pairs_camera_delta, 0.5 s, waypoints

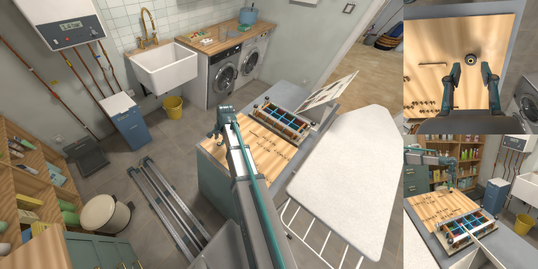R 109 31 876, 0 61 79, -68 -58 45, 42. Base. Camera 1613, 0 -62 -79

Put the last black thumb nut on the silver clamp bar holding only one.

position x=+0 y=+21 z=+27 rotation rx=-0.4 ry=-0.2 rz=-0.4
